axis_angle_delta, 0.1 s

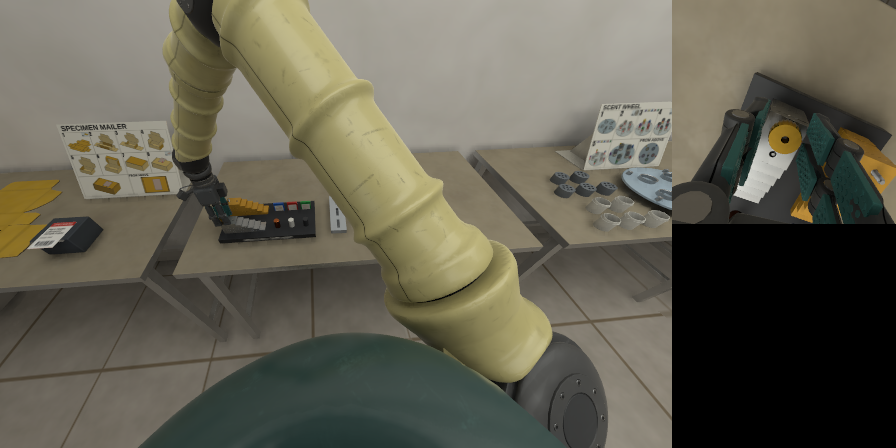R 798 55 92, 0 0 -100, 96 -27 0, 37. Base. Head -28 47. Camera 120 -37 652, 60 -32 -73, -47 -88 0

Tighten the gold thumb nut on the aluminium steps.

position: 0.0 0.0 0.0; rotation: 0.02 0.02 1.00 0.5
base: 0.0 0.0 0.0
head: 0.1 0.0
